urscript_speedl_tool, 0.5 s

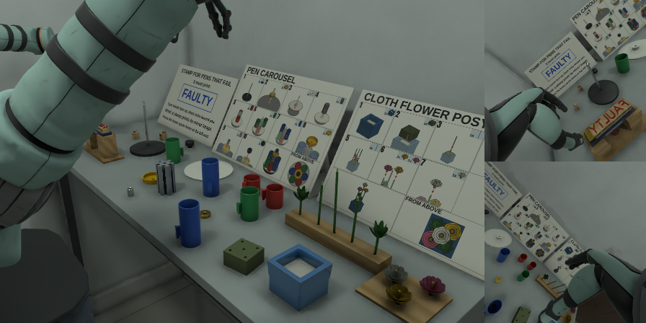R -77 98 797, 0 100 0, 79 0 61, 81, tips 13 -10 103, 18 89 104, 3 89 105. L -490 350 1367, 9 99 -11, -78 0 -63, 30, tips 13 -10 104, 13 -69 105, 6 -37 62. Base. Camera 530, 0 39 92, 100 1 0

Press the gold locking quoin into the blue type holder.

speedl(in_tool([0.000, 0.000, 0.000, 0.00, 0.00, 0.00]), a=5) # right
rq_move(0) # right
set_thumb([0.000, 0.000, 0.000]) # right
set_index([0.000, 0.000, 0.000]) # right
set_middle([0.000, 0.000, 0.000]) # right
speedl(in_tool([0.011, 0.001, -0.080, 0.00, -0.27, 0.00]), a=5) # left
rq_move(160) # left
set_thumb([0.000, 0.000, 0.000]) # left
set_index([0.000, 0.000, 0.000]) # left
set_middle([0.000, 0.000, 0.000]) # left
set_base([0.000, 0.000, 0.000])
